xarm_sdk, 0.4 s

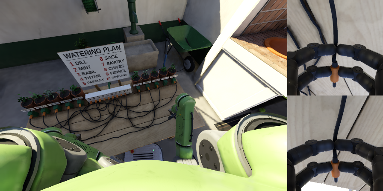R 336 -256 75, 9 -11 -99, 82 57 1, 0, tips 19 -8 131, 18 7 132, -18 11 130, -18 -12 130. L 182 424 78, 2 17 -98, -99 14 0, 0, tips 18 9 131, 18 -7 131, -18 -11 129, -18 11 129. Base. Camera 99 -4 757, 53 -3 -85, -6 -100 0
right.set_servo_cartesian([336.0, -256.2, 74.7, 179.7, 8.1, 125.0])
right.set_gripper_position(0)
right.move_thumb(18.5, -8.0, 131.5)
right.move_index(18.4, 6.7, 131.5)
right.move_middle(-18.4, 11.4, 129.6)
right.move_ring(-18.4, -11.6, 129.9)
left.set_servo_cartesian([181.8, 424.2, 78.4, 179.8, 10.1, -98.0])
left.set_gripper_position(0)
left.move_thumb(18.4, 8.5, 131.1)
left.move_index(18.4, -6.6, 131.2)
left.move_middle(-18.4, -11.4, 129.2)
left.move_ring(-18.4, 11.3, 129.1)
base.move(0.0, 0.0, 0.0)

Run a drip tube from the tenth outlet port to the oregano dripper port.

right.set_servo_cartesian([389.2, -283.5, 81.6, 180.2, 8.6, 135.8])
right.move_thumb(17.9, 12.4, 113.7)
right.move_index(18.4, -23.9, 103.9)
right.move_middle(-18.4, -16.0, 107.5)
right.move_ring(-18.4, 16.9, 107.9)
left.set_servo_cartesian([242.5, 363.8, 83.7, 179.7, 11.1, -108.0])
left.set_gripper_position(1)
left.move_thumb(18.4, -12.0, 114.3)
left.move_index(18.4, 23.2, 104.6)
left.move_middle(-18.4, 16.8, 107.9)
left.move_ring(-18.4, -16.9, 107.6)
